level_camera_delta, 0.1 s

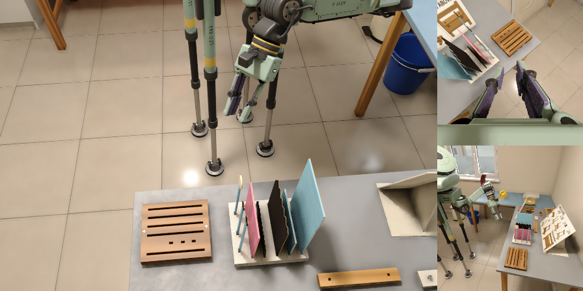R 36 675 583, -37 79 -49, -79 0 61, 24. Base. Camera 924, -1 81 58, 100 1 0

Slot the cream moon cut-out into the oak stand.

R499503486495483505500 B500500500
